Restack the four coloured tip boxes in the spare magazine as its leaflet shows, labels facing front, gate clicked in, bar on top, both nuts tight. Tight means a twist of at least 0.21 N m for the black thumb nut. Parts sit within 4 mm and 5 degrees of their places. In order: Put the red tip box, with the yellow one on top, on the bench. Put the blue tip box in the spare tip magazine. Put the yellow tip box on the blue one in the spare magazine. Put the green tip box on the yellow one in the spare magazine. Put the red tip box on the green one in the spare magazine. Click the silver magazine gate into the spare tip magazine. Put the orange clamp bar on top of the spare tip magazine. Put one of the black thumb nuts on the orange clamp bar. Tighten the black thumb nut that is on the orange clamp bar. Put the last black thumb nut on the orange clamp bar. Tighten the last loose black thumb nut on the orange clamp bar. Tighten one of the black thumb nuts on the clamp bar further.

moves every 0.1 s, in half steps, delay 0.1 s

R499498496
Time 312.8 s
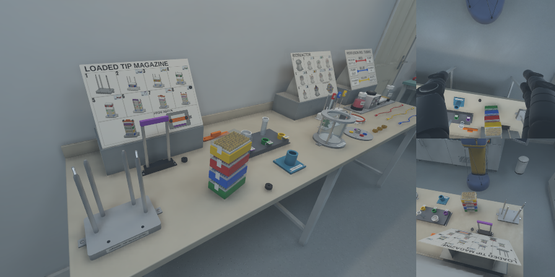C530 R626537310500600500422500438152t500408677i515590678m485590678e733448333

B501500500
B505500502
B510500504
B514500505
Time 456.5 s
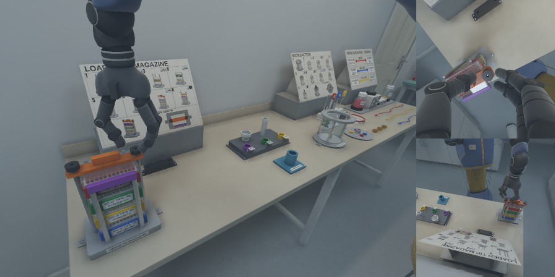C530 R461571360500600500600500496036t500470677i515529678m485529678e566447387

R501516496i500499500m500499500
hold
hold
Rt500504500i500496500m500496500
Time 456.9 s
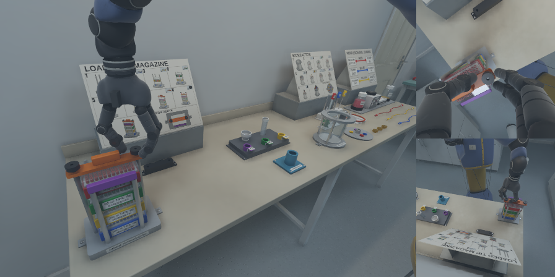C530 R461574360500600500600500496034t500470677i515527678m485527678e565449388

Rt500505500i500495500m500495500
Rt500505500i500495500m500495500
Rt500505500i500495500m500495500
Rt500505500i500499500m500495500
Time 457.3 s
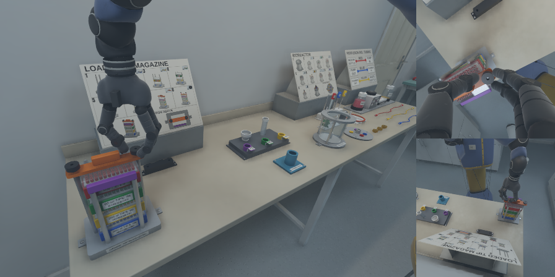C530 R461574360500600500600500496025t500476677i515523678m485523678e565449388

Rt500505500m500495500
Rt500505500m500501500
Rt500503499i500496499m500497499
Rt500510496i500489497m500490497
Rt500516492i500484494m500484494
R502498498500504500500t500513495i500488496m500488496
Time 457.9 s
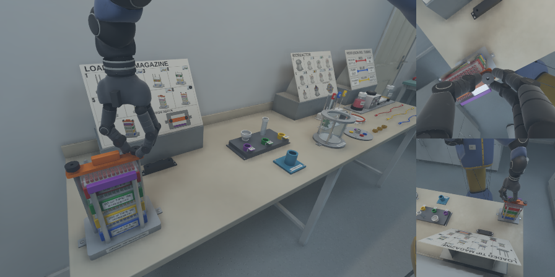C530 R461574360500600500600500496017t500481676i515522678m485520678e565449388

R502498498500524500500t500513495i500488496m500488496e495508503
R502496500500546500500
R502496500500558500500
R502498500500562500500
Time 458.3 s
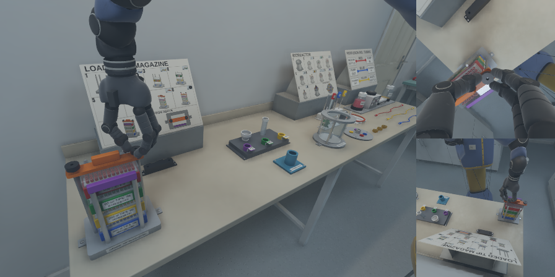C530 R461574360500600499597500475016t500481676i515520678m485519678e565450389

R502496498502560500500
R503496497502560500500t500514494m500487495
R503498497500560500500t500516493i500488496m500485495
R503496497500560500500t500519492i500487496m500484494e494522518
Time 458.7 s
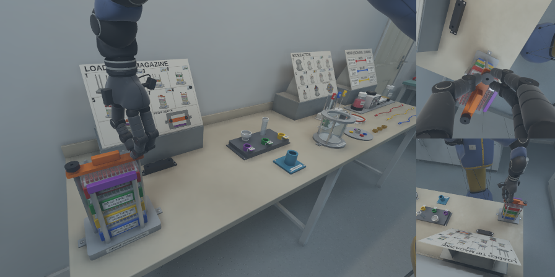C530 R461574361500600500573500432015t500481676i515519678m485519678e564456396

R503496497500560500500i500487495
R503496495500562500500m500483493
R503498495500560500500t500520491
R503496495500558500500e490522510
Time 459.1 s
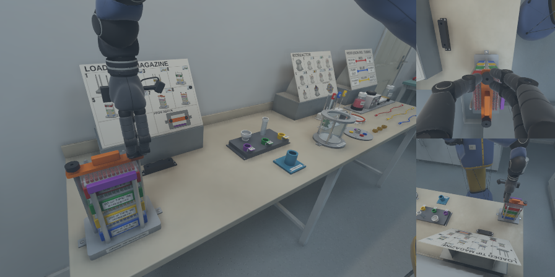C530 R462574361500600500538500408015t500481676i515518677m485519678e563460400

R503496495500546500500
R503496495500530500500
R503496493500522500500
R502498498500500500500
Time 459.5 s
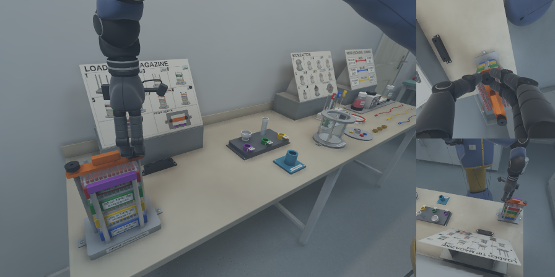C530 R462574361499600500516500401015t500481676i515517677m485519678e563461401

Ri500490496
hold
hold
hold
R503496493500516500500
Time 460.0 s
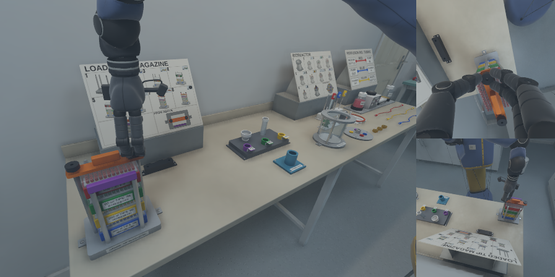C530 R462574361499600500518500402015t500481676i515518677m485519678e563462401

R502496491500530500500
R503496493500526500500
R503496493500514500500
R503496493500508500500
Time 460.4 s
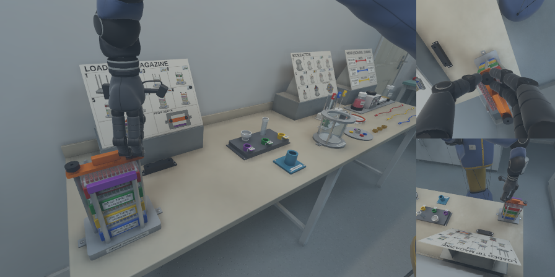C530 R462574361499600500505500400015t500481676i515517677m485520678e563463402

hold
hold
R503494493t500515494i500493497m500486495
R503492493t500505498i500497499m500495498
Rt500499500i500501500m500501500
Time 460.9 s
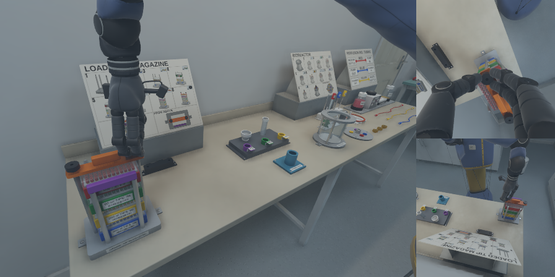C530 R462574361499600500502500400016t500480676i515517677m485520678e563463403

R503490493t500499500i500502500m500502500
Rt500498499i500504500m500504500
R501490496t500498499i500505500m500505500
R500484498t500493499i500508500m500507500
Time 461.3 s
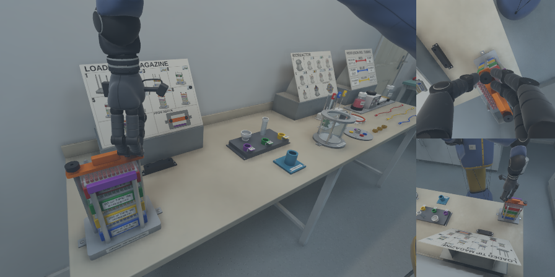C530 R462573360499600500501500400023t500476677i515520677m485522678e563463402

R500476498t500493500i500507501
R500476498502494500500t500495500i500505501
R499482496502488500500i500503501m500502500
R499482494500480500500i500502500e499486484
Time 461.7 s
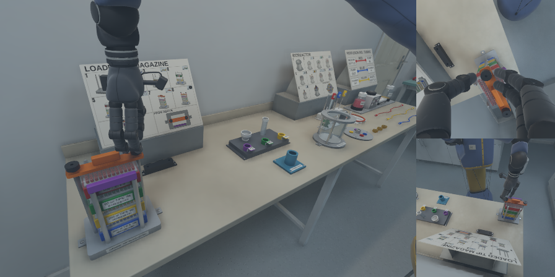C530 R462569360500600500505500400036t500469676i515527678m485528678e564460401

R496480493500472500500
R492472491500464500500
R487468488500462500500t500499500i500501500m500501500
R483464485500462500500i500501500
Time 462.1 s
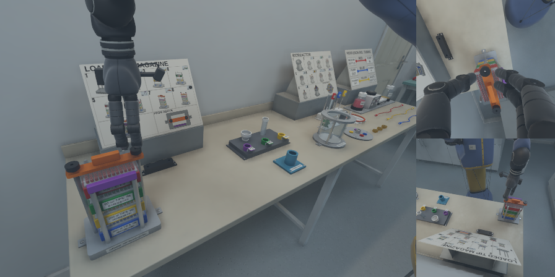C530 R460564359500600500528500404037t500469676i515529678m485529678e564456396

R477466480500462500500
R468468476502462500500
R462474474502464500500i500501500m500501500
R456484468500464500500
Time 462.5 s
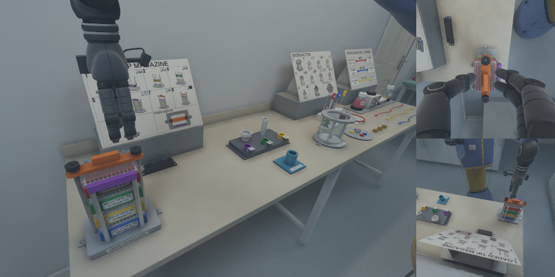C530 R455559356500600500551500414039t500468676i515529678m485530678e562453389

R452492467500462502500e466500436
R448502466500462502500
R445512465500462502500
R445524465500462502500
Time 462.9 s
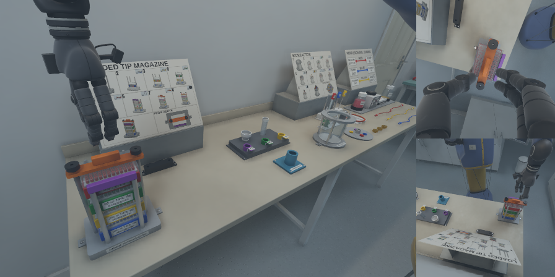C530 R443559349500600499574499433039t500468676i515530678m485531678e553453372

R448532468502464502500
R458532474502466502500
R469528478500470502500
R479520486500482502500e473534487
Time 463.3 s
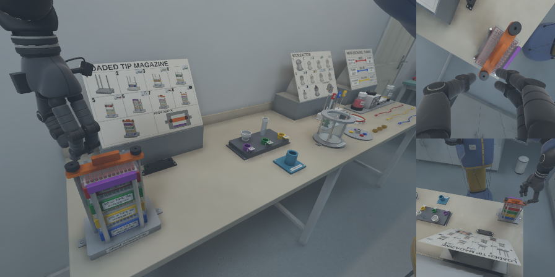C530 R433565344501600500589500453039t500468676i515530678m485531678e546458362

R488514492500490502500e477534499
R495508495
hold
hold
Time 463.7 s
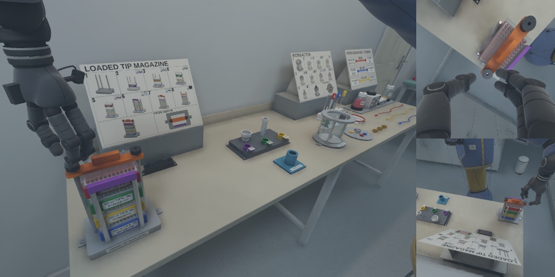C530 R431568343500600500591500458039t500468676i515530678m485531678e544462362

hold
hold
hold
R502498500
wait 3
R502512498t500501500i500498500m500498500
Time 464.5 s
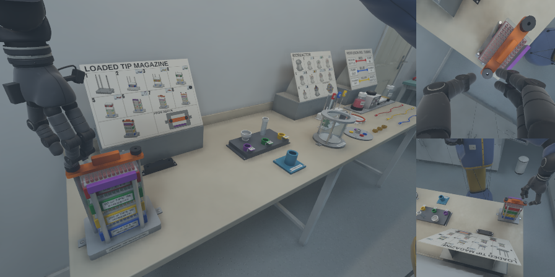C530 R431568343500600500590500457039t500468676i515530678m485531678e544462362

R502524498t500504499i500496499m500495499
R502532498t500501500i500499500m500498500
R503528497t500505499i500496499m500496499
R503518497t500500501i500499500m500499500
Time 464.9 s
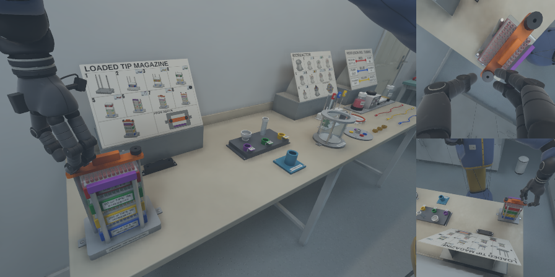C530 R431573343500600500590500457035t500471676i515528678m485528678e543464363

Rt500503499i500497499m500496499
Rt500499501i500501501m500501501
Rt500503501i500497501m500497501
Rt500503501i500497501m500496501
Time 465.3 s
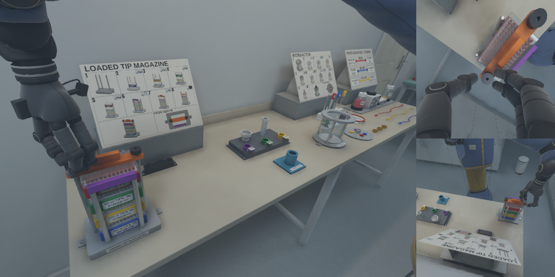C530 R432574343500600500590500457032t500472676i515527678m485526678e542465364

Rt500505500i500495500m500494500
Rt500506500i500494500m500494500
Rt500505500i500494500m500494500
Rt500505500i500499500m500499500
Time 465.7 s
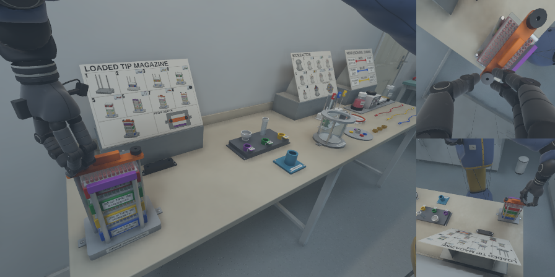C530 R432574343500600500590500457020t500478677i515522679m485521679e542465364

Rt500504498i500496498m500496498
Rt500511495i500490496m500490496
Rt500517492i500484494m500484494
Rt500519492i500483494m500483494
R502496498500504500500
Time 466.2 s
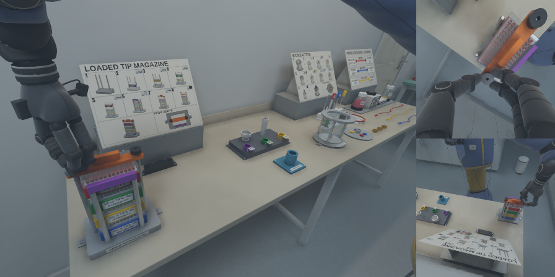C530 R432575343500600500590500457016t500481676i515520678m485519678e542465364

R502496498500524500500
R504496499500546500500
R504496499500558500500
R504496499500562500500
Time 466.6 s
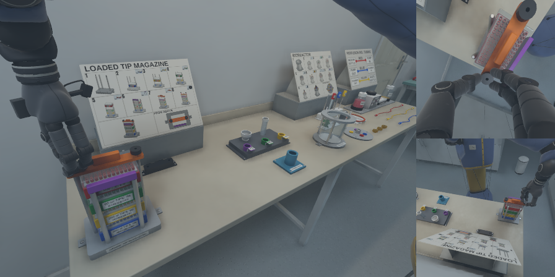C530 R432574343500600500576500435015t500481676i515518678m485518678e542468367

R504496499500562500500
R503496497500562500500
R503496497500560500500e489522504
R503496497500558500500i500487495m500483493e494506493
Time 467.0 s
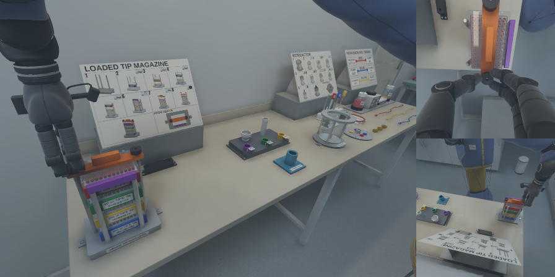C530 R432574343500600500541500409015t500481676i515518677m485519678e540472371

R503496497500546500500
R503496497500532500500
R503498497500522500500
R503498497500520500500
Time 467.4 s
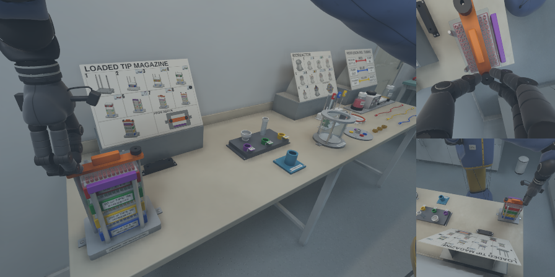C530 R433574343500600500518500402015t500481676i515517677m485519678e541472371

R502498498500498500500
hold
hold
hold
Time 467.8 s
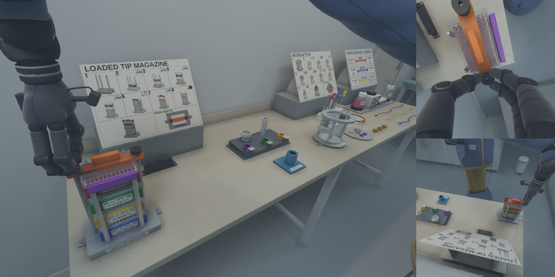C530 R433575343500600500517500402015t500481676i515517677m485519678e541472371

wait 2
R501496496500516500500e497496486
R501496496500532500500
R503496493500546500500e493510495
R503496493500556500500i500489496e495508495
